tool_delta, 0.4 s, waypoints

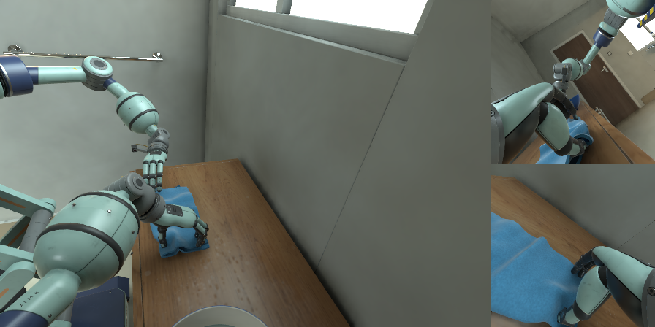R -106 527 439, 2 100 0, 93 -2 36, 70, tips 15 4 125, 21 89 126, 4 90 125, -13 85 121. L -232 503 594, 15 71 -69, -17 70 69, 49, tips 15 -15 124, 21 -79 125, 4 -79 125, -13 -80 122. Camera 548, 6 53 84, 99 -11 0

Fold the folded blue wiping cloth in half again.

R501500501501500499501t500500500i500500500m500500501r500501500 L500500500500500500501t500501500i500500500m500499500r500500500
